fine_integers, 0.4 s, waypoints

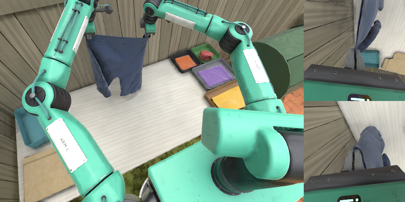R 804 -144 503, 34 -1 -94, -90 28 -33, 3. L 805 150 586, 36 11 -93, -92 21 -33, 3. Base. Camera 90 186 1067, 47 -25 -85, -44 -90 2
80394,-14428,50315,-17107,22768,-3123,314,80451,15002,58628,-17694,21376,-2080,324,0,0,0

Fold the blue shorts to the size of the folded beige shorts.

78953,-14837,51010,-16073,23410,-2810,161,78966,13299,63105,-16045,21730,-1322,243,-3,11,2
